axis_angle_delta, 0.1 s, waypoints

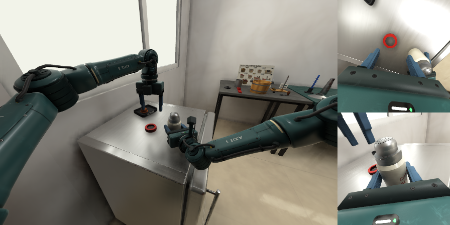R 545 77 904, 86 49 -14, 50 -87 0, 60. L 569 184 978, 0 0 -100, 0 -100 0, 74. Base. Camera 119 17 1208, 87 17 -47, 19 -98 0

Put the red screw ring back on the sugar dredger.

right position: 0.0 0.0 0.0; rotation: 0.18 -0.98 -0.08 0.4; gripper: 5.0
left position: 0.4 1.7 -4.3; rotation: 0.86 -0.36 -0.37 0.1
base: 0.0 0.0 0.0
